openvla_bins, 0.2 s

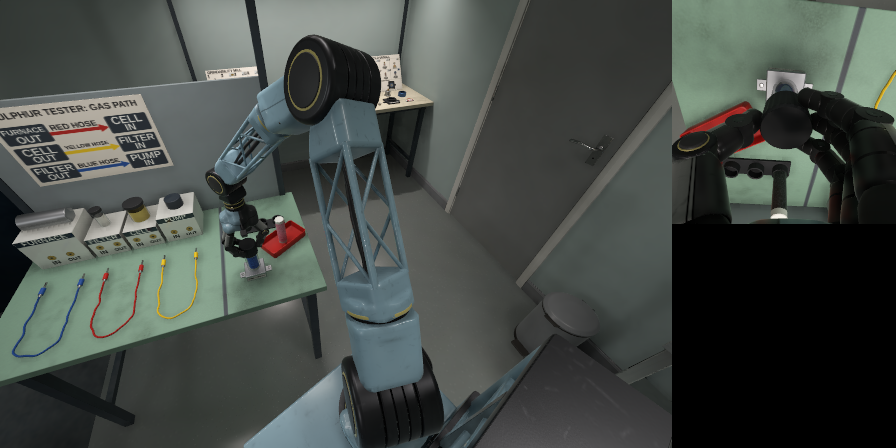R -306 73 952, 0 73 68, -93 25 -27, 51, tips 0 -35 175, 30 23 176, 0 39 178, -30 24 176. Camera 1661, 0 -73 -69

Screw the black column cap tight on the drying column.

128 129 128 129 182 180 60 128 128 128 128 128 128 128 128 128 128 128 128
